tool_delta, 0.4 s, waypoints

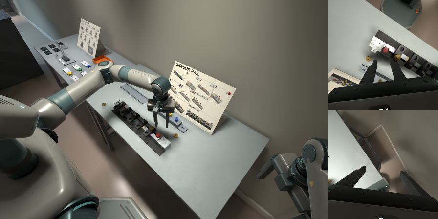R 329 570 166, 0 100 0, 7 0 -100, 128. L -23 706 579, 0 100 -1, -99 0 11, 46. Base. Camera 814, -1 71 70, 100 1 0

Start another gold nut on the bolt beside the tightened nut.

R500500500500500500500 L499447522500499405500 B500501500
